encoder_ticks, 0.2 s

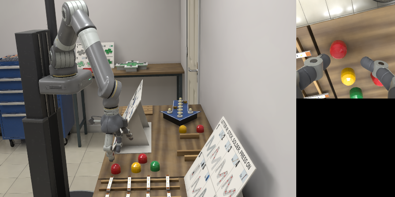R joints 51 48 6 96 -16 44 -141, 455 -416 87, 1 4 -100, 8 100 4, 53, tips 0 -39 176, 30 125 157, 0 37 178, -30 125 157. Torso joints 861. Base. Camera 873 -1678 700, -20 94 -28, 98 20 -3
2634,2596,2112,3136,1871,2547,445,53,0,-39,176,30,125,157,0,37,178,-30,125,157,861,0,0,2048

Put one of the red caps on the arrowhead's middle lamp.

2639,2630,2111,3100,1867,2549,438,53,0,-39,176,30,125,157,0,37,178,-30,125,157,861,0,0,2048
